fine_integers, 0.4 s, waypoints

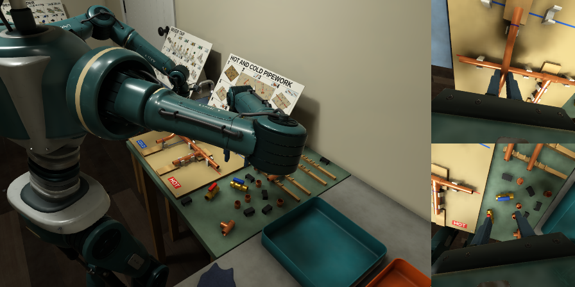R 323 -351 136, 2 2 -100, 17 -99 -1, 50. L 461 -41 77, 0 0 -100, -39 -92 0, 14. Base. Camera -301 -658 683, 70 43 -58, 53 -85 1
32257,-35068,13550,-31139,-2608,-390,5034,46056,-4068,7741,30743,-6321,-43,1432,0,0,0

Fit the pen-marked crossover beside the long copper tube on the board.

29839,-38062,12794,-31265,2296,-112,5034,46036,-4091,7816,30743,-6322,-41,0,-21,24,-1
